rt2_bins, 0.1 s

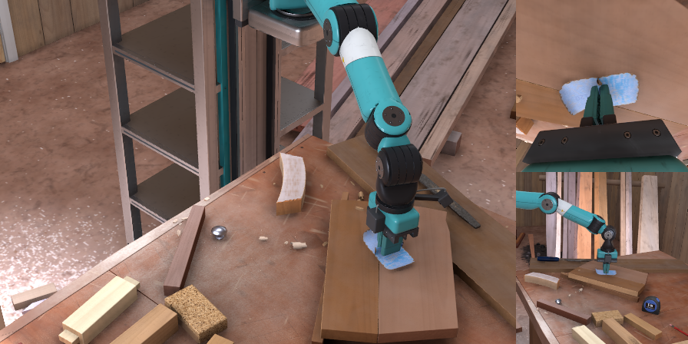R 759 -462 60, 0 0 -100, 92 -39 0, 2. Camera 1390 -1536 1137, -54 60 -60, 74 67 0

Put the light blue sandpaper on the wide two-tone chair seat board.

0 128 128 127 128 128 128 210
